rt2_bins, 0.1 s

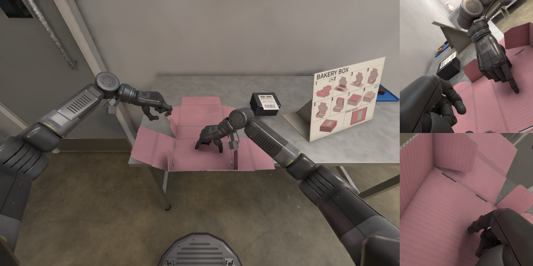R 486 -37 814, 1 1 -100, 17 99 1, 66, tips 15 -9 123, 16 99 126, 6 44 74, -10 41 66, -22 39 60. L 555 150 939, 7 -28 -96, -12 95 -29, 14, tips 17 -26 107, 17 -66 108, 6 -44 74, -10 -40 66, -22 -39 59. Base. Head 0 48. Camera 82 1 1398, 65 0 -76, 0 -100 0

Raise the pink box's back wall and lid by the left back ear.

0 128 128 128 128 128 128 119 128 128 128 128 128 128 128 128 128 128 128 128 128 128 128 142 123 121 130 122 126 230 128 128 128 128 128 128 128 128 128 128 128 128 128 128 128 128 128 128 128 128
